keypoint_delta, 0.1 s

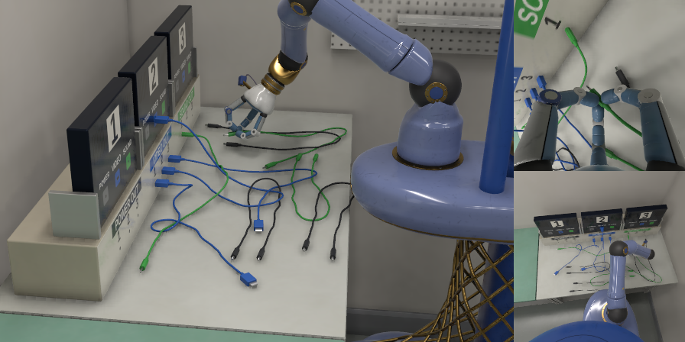R -52 793 1935, -60 79 -13, 77 61 16, 7, tips 0 -10 129, 12 5 132, -12 5 132. Base. Camera 1645, 0 42 91, 100 -1 0

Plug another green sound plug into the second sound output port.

R483509532489490524476484517t500505498i482494485m519493484 B500500500
